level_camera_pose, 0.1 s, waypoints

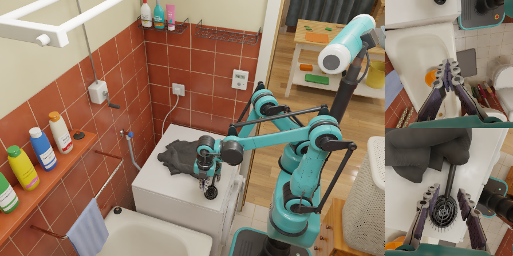R 128 1295 1089, 6 96 26, 97 0 -23, 41. L 57 1032 814, 0 100 0, 97 0 -25, 0. Camera 1350, 0 64 76, 100 -1 0
R532824522506596526597500477041 L514758454500600500597500475000

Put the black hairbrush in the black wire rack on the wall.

R532827523505596526597501477041 L514758454501600500597500476000
